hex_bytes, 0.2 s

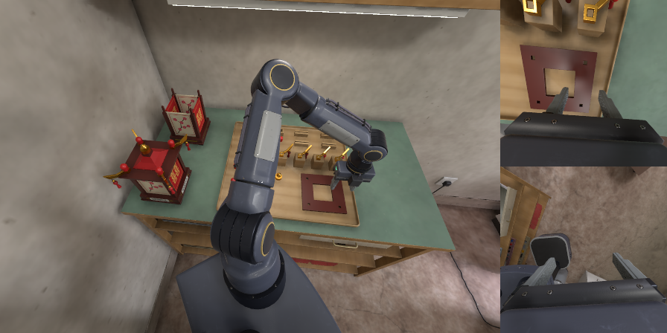R 544 375 -307, 0 100 0, 47 0 -88, 110. L 329 660 375, 0 100 0, 100 0 -9, 58. Base. Head 62 55. Camera 722, 0 82 57, 100 0 0

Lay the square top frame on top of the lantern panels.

8008008008008008000007F88018CF800800800798800800800800800
